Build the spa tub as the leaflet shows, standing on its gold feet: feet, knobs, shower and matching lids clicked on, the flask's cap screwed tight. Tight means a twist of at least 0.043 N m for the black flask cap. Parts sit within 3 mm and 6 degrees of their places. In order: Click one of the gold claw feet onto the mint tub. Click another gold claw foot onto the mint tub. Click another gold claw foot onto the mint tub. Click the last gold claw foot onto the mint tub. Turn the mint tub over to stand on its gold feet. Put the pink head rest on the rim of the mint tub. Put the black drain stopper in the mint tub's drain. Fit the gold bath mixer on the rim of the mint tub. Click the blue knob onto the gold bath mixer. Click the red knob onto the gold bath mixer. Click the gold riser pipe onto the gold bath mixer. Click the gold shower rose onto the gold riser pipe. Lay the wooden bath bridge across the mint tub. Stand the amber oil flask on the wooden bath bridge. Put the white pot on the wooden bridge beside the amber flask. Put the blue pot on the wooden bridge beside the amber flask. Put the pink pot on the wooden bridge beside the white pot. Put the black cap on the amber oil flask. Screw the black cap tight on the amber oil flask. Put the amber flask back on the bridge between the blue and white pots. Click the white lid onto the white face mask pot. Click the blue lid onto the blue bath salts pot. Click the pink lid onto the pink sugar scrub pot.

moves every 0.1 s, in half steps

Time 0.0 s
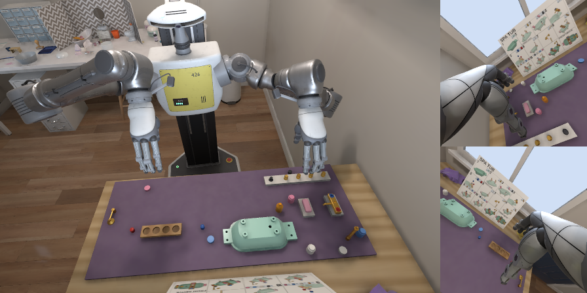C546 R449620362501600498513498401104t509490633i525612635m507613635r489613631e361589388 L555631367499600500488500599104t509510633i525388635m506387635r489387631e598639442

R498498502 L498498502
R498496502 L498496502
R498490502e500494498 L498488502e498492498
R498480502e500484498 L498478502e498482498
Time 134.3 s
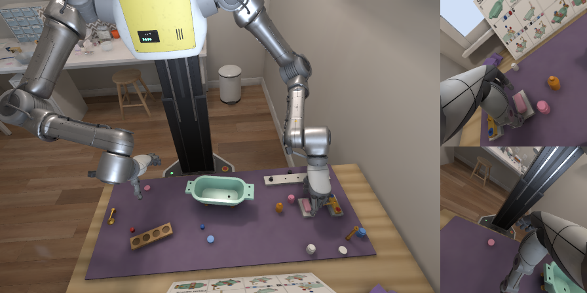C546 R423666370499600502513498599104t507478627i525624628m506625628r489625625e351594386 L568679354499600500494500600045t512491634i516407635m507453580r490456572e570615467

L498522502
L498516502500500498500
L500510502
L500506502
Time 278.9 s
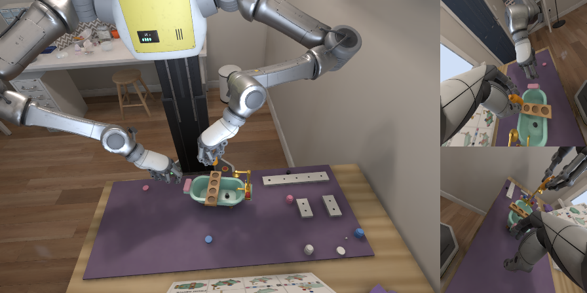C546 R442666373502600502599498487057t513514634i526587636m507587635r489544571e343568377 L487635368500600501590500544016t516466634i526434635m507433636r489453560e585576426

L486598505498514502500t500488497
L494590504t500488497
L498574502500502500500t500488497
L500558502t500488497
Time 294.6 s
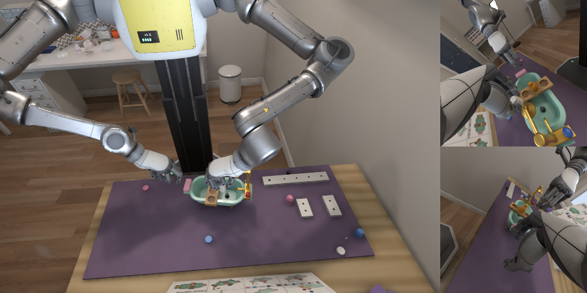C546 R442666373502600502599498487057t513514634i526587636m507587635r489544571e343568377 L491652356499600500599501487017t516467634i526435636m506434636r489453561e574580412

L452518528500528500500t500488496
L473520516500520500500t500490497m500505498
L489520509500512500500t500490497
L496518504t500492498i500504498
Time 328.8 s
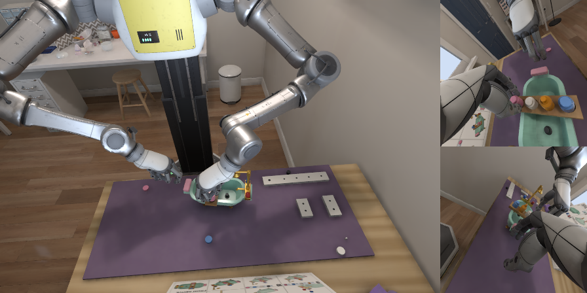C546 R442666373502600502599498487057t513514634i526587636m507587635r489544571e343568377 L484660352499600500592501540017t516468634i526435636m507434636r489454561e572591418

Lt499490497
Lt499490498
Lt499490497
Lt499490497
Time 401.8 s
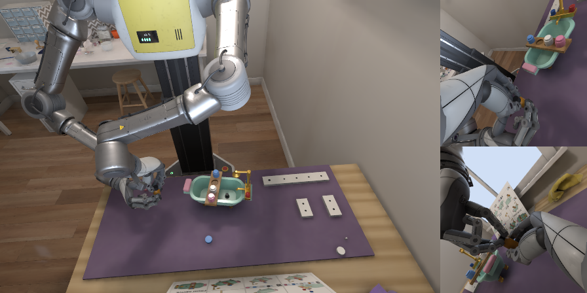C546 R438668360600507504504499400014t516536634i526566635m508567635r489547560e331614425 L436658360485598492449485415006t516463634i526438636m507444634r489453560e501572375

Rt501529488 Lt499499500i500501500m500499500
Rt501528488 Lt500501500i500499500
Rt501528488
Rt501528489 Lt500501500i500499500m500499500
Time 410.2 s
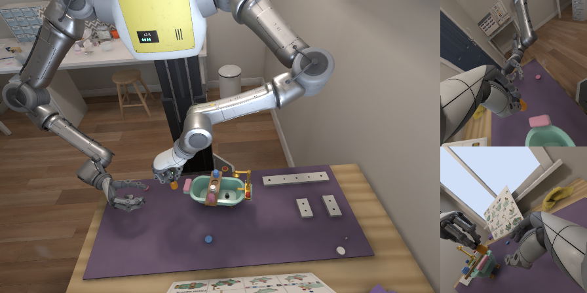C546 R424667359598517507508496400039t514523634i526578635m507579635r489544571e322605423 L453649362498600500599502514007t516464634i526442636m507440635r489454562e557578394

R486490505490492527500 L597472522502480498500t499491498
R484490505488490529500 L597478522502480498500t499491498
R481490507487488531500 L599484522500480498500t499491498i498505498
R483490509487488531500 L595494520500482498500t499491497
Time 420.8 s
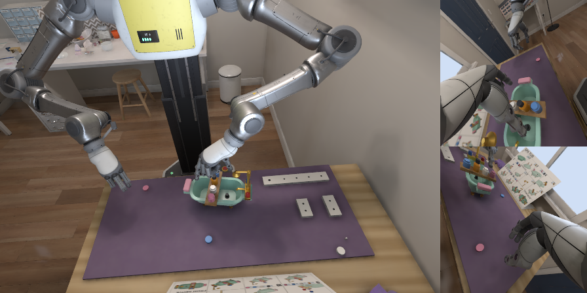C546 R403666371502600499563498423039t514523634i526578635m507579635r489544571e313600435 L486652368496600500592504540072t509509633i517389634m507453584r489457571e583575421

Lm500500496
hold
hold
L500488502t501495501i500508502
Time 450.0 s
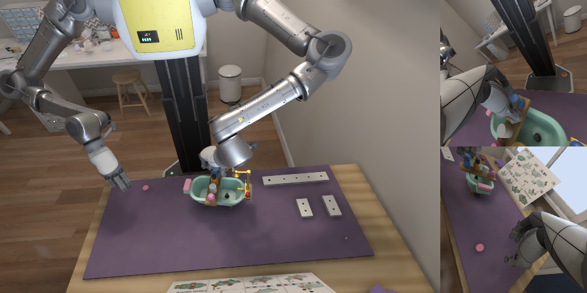C546 R403666371502600499563498423039t514523634i526578635m507579635r489544571e313600435 L487660377498600504568504427010t517468622i518432624m507452570r489454562e566569397

L502504502502500502500t500496499
L500504502t500495499
L500502502t500495499
Lt500496499
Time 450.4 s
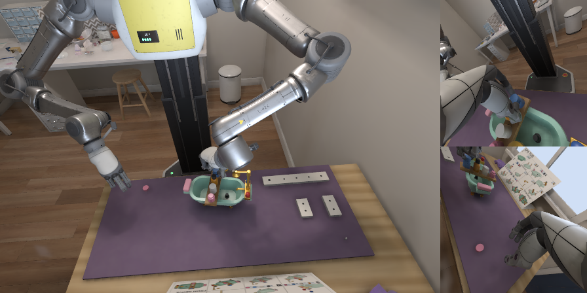C546 R403666371502600499563498423039t514523634i526578635m507579635r489544571e313600435 L487661377497600505568505427010t517468622i518432624m507452570r489454562e565570397

L500500502t500496499
L502500502t500495499
L502500502t500495499
Lt500495499
L500500502t500496499
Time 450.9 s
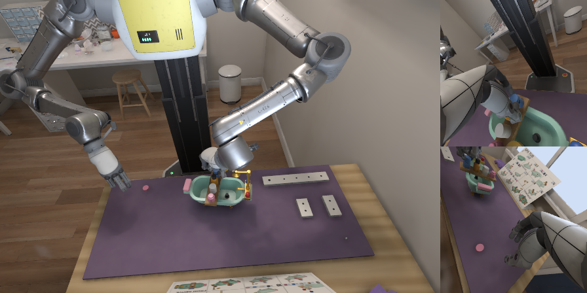C546 R403666371502600499563498423039t514523634i526578635m507579635r489544571e313600435 L487661377497600505568505427010t517468622i518432624m507452570r489454562e565571397

Lt500496499
L500500502t500495499
Lt500495499
Lt500495499
Lt500495499
Lt500495498
Lt500495498
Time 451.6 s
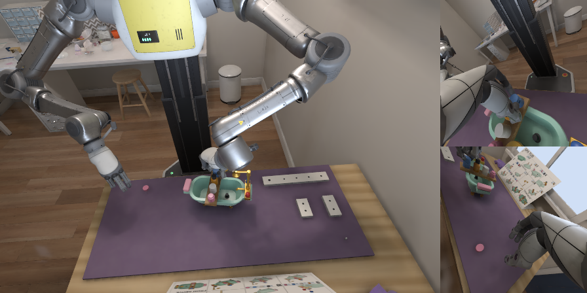C546 R403666371502600499563498423039t514523634i526578635m507579635r489544571e313600435 L487661377497600505568505427009t517468622i518432624m507452570r489454562e565571397

L500504502t499496499
L500508502t499496499
L500508502t499496499
L502506502t499496499
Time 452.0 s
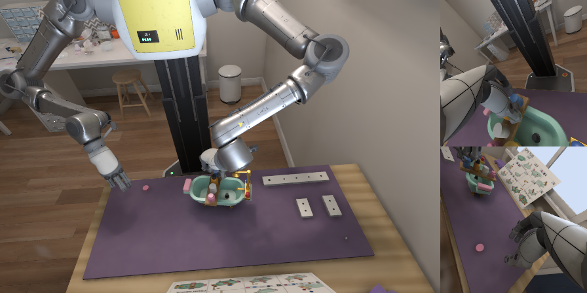C546 R403666371502600499563498423039t514523634i526578635m507579635r489544571e313600435 L487663377497600505568505427010t517468622i518432623m507452570r489454562e565572397

Lt499495499
Lt499495499
L500502502t499496499
Lt499496499
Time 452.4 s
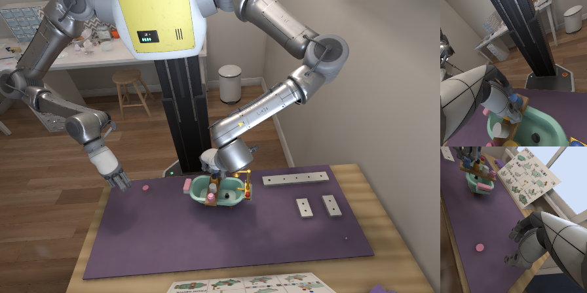C546 R403666371502600499563498423039t514523634i526578635m507579635r489544571e313600435 L487663377497600505568505427010t517468621i518432623m507452570r489454562e565572398

Lt499496500
Lt499495500
Lt499495499
Lt499495499
Lt499495499
Lt499495499
Lt499495499
L502502502t499495499
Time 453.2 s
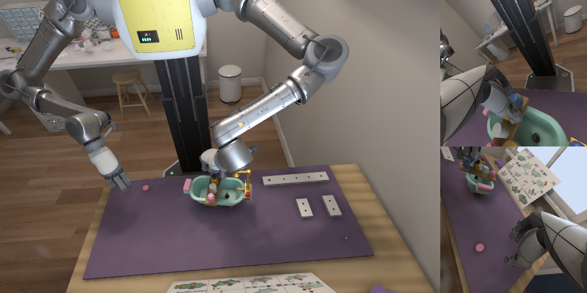C546 R403666371502600499563498423039t514523634i526578635m507579635r489544571e313600435 L487663377497600505568505427010t517468622i518432623m507452570r489454562e565572398

L502504502t499495499
Lt499495499
L500504502t499495499
Lt499496499
Lt499496499
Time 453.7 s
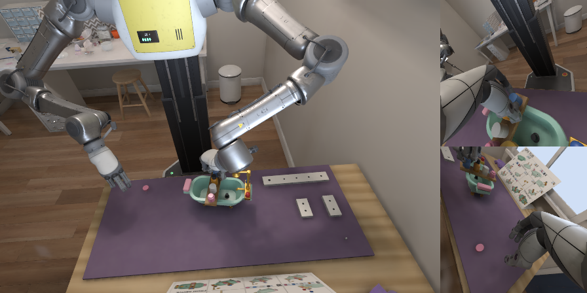C546 R403666371502600499563498423039t514523634i526578635m507579635r489544571e313600435 L487664377498600505568505427009t517467621i518433623m507452570r489454562e565572398

Lt499496499
Lt499496499
Lt499496500
Lt499496500
Lt499496499
Lt499496499
Lt499496499
Lt499496499
Lt499496499
L502496502t499496499
L502492502t499496500
Lt499496500
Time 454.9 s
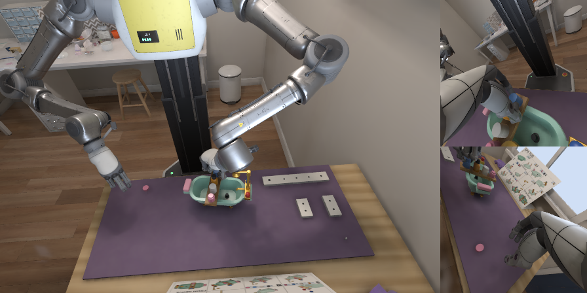C546 R403666371502600499563498423039t514523634i526578635m507579635r489544571e313600435 L487663377497600505568505427009t517468622i518433623m507452570r489454562e565572398

L500496502t499496499
Lt499495499
Lt499495499
L500498502t499496499
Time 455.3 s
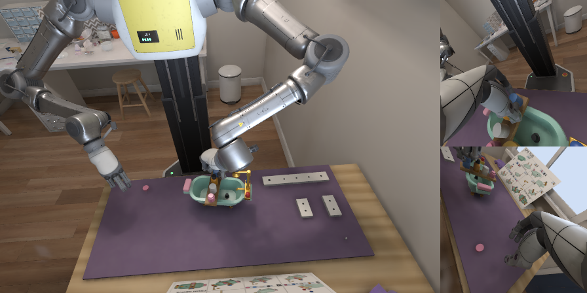C546 R403666371502600499563498423039t514523634i526578635m507579635r489544571e313600435 L487663377497600505568505427009t517468622i518433623m507452570r489454562e565572398

Lt499496499
Lt499496499
Lt499496499
Lt499496499
Lt499496499
Lt499496499
Lt499496498
Lt499496498
Lt499495499
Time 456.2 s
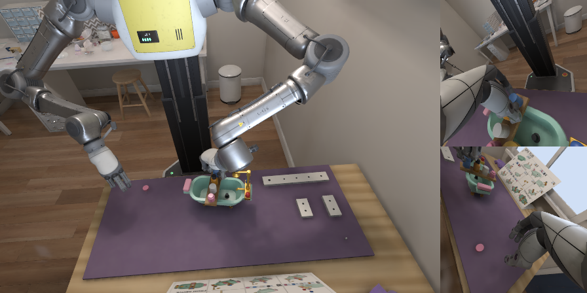C546 R403666371502600499563498423039t514523634i526578635m507579635r489544571e313600435 L487663377497600505568505427009t517468621i518433623m507452570r489454562e565572398

Lt499496499
Lt499496499
Lt499496499
Lt499496499
L498502502t499496499
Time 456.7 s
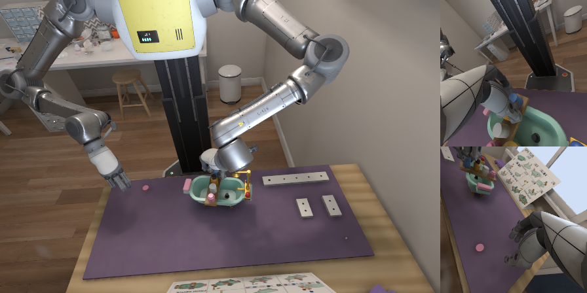C546 R403666371502600499563498423039t514523634i526578635m507579635r489544571e313600435 L487663377497600505568505427009t517468622i518433623m507452570r489454562e565572398

L496504504t499496499
L494504504t499496499
Lt499496499
Lt499496499
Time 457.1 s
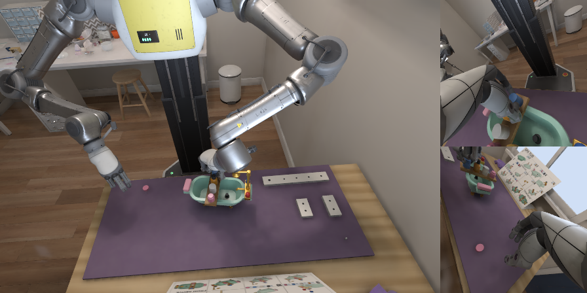C546 R403666371502600499563498423039t514523634i526578635m507579635r489544571e313600435 L486664377497600505568505427009t517467622i518433623m507452570r489454562e564573397

Lt499496499
Lt499496499
Lt499496499
Lt499496499
Lt499496499
Lt499496499
Lt499496499
Lt499496499
R500494500 Lt499498500i500502500
R502488496 Lt500500501i500501500
R503482486 Lt500501500i500499500
R502482470 L500500502
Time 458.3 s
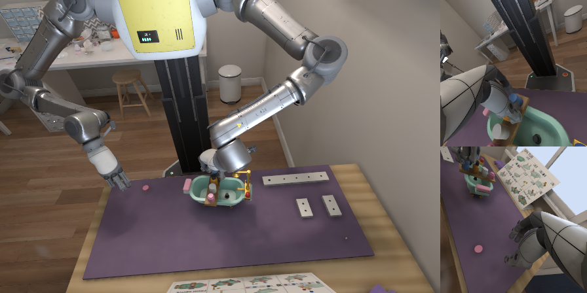C546 R403665370502600499563498423039t514523634i526578635m507579635r489544571e313599433 L486664377497600505568505427010t517468622i518432624m507452570r489454562e564573397

R502488452 Lt500501499i500499499
R503498436 Lt500501500i500499500
R503504432 L500492502t499505500i499495500
R505508438500502500500 L500480502t499507500i499493500m500501505r500502504
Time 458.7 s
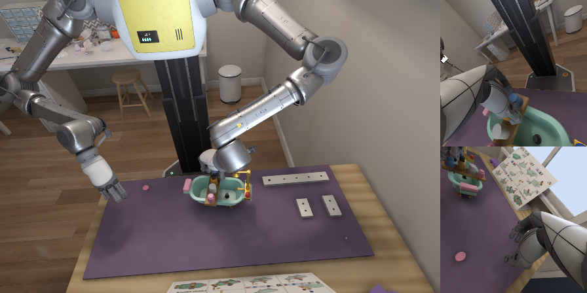C546 R404664356502600500563498423039t514523634i526578635m507579635r489544571e316597424 L486663377497600505568505427013t516470622i518430623m507452570r489454562e564572397

R504510452 L500466504500498500500t499505500i499494500m500501507r500502507e508476497
R502512470 L498452504500494500500m500501508r500502507e512468497
R501508486 L480450502500486500500m500500505r500501505e506476496
R500502496 L446460504500476500500i500499500m500500503r500500503e493488489
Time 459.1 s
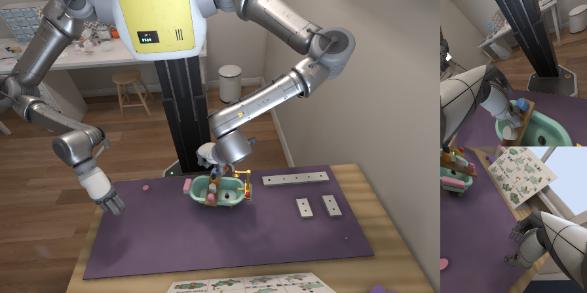C546 R404667348502600500563499422039t514523634i526578635m507579635r489544571e319598419 L484655377497600504572505431020t515475622i517424623m507453578r489457569e567567397

L415476505500470500500e476502480
L397492508500468500500m500500501
L391504505498468500500
L391512505498470500500
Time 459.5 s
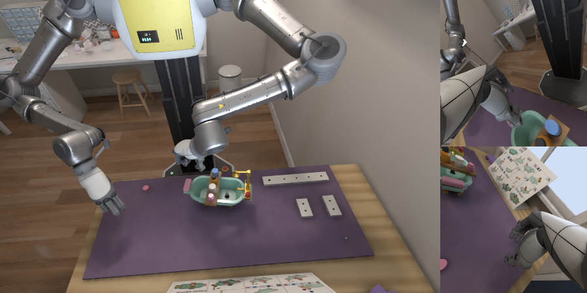C546 R404667348502600500563498422039t514523634i526578635m507579635r489544571e319598419 L466652378498600504584504446021t515475622i517423623m507453580r489456571e559569392

L391518507498470502500
L393526508498470502500
L393532508498470502500
L395536508498470502500
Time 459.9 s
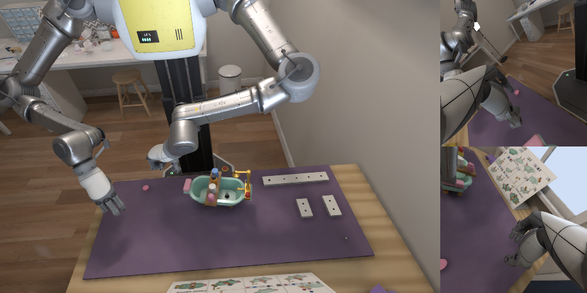C546 R404667348502600500563498422039t514523634i526578635m507579635r489544571e319598419 L440658378498600503595503469021t515475622i517423623m507453580r489456571e545580388

L399546508496470502500
L405558506496470502500
L419566506496470502500
L437572505496470500500
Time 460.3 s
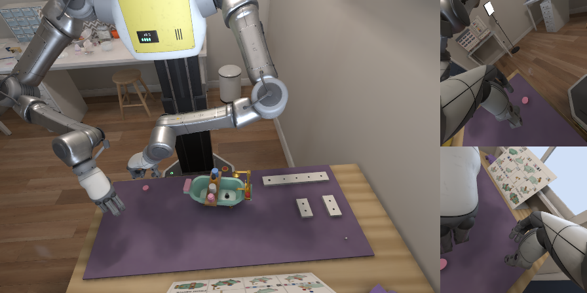C546 R404667348502600500563498422039t514523634i526578635m507579635r489544571e319598419 L420669379497600502599503490021t515475622i517423623m507453580r489456571e529599393

L459568505496474500500
L479558506498480502500
L494544506498488502500
L498530504
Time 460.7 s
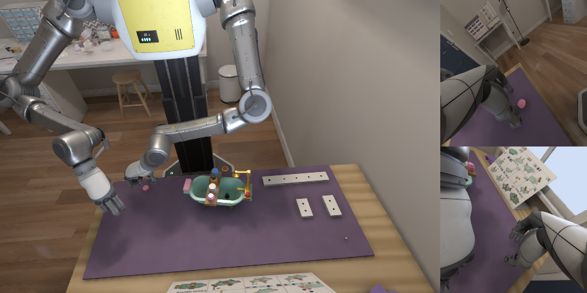C546 R404667348502600500563498422039t514523634i526578635m507579635r489544571e319598419 L414682379497600502600503505021t515475622i517423623m507453580r489456571e522611402

L502518502
L502508500498498500500
hold
L502500504
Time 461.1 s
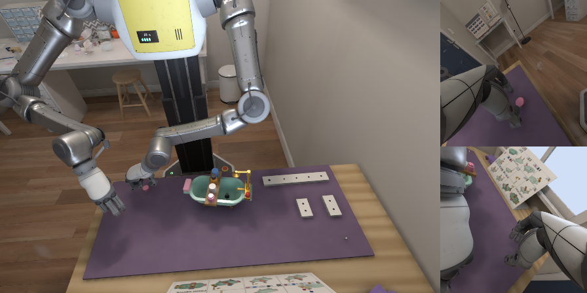C546 R404667348502600500563498422039t514523634i526578635m507579635r489544571e319598419 L414684379497600501600503506021t515475622i517423623m507453580r489456571e522613404

hold
hold
hold
L502512504
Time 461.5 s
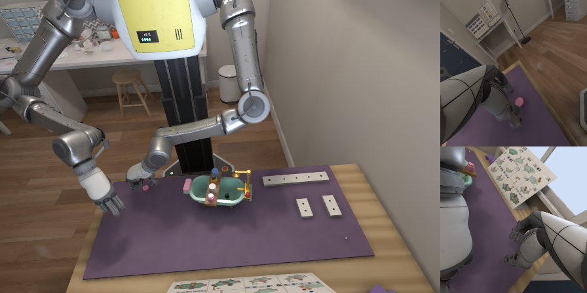C546 R404667348502600500563498422039t514523634i526578635m507579635r489544571e319598419 L414685379497600501600503506021t515475622i517423623m507453580r489456571e522613404

L502524506498502500500
L502526506
L502520502
L502514502
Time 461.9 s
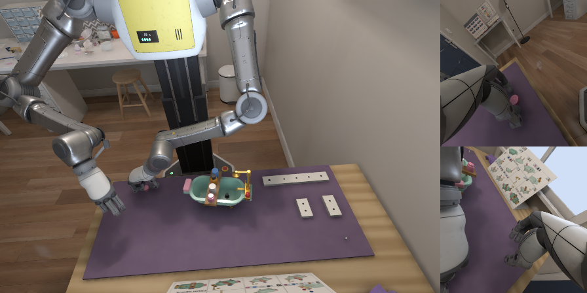C546 R404667348502600500563498422039t514523634i526578635m507579635r489544571e319598419 L414690380498600500600502505021t515475622i517423623m507453580r489456571e520615405

L502510502
L502506502
hold
Lt500500501
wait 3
Lt500500501
hold
hold
Lt500497501i500503501
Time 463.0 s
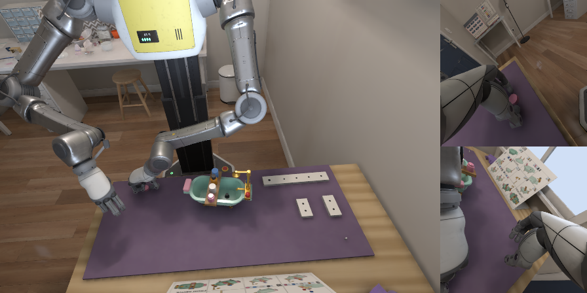C546 R404667348502600500563498422039t514523634i526578635m507579635r489544571e319598419 L414691380498600500600502505021t516475622i517423623m507453580r489456571e520615406

Lt501495500i501504500
Li501505500
Lt501495500i501505500
Lt501496500i500505500
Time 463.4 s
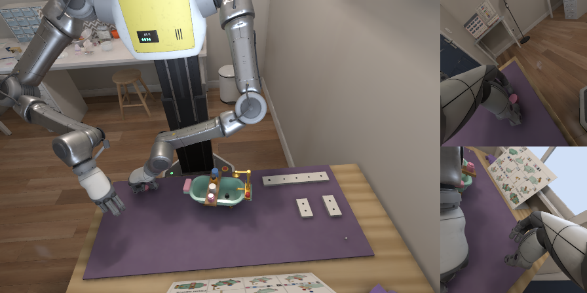C546 R404667348502600500563498422039t514523634i526578635m507579635r489544571e319598419 L414691380497600500600503505015t516472622i518427623m507453580r489456571e520615406

Lt501496500i500505500
L504502502t500496500i500505500
Lt501496500i501505500
Lt500499500i500502499
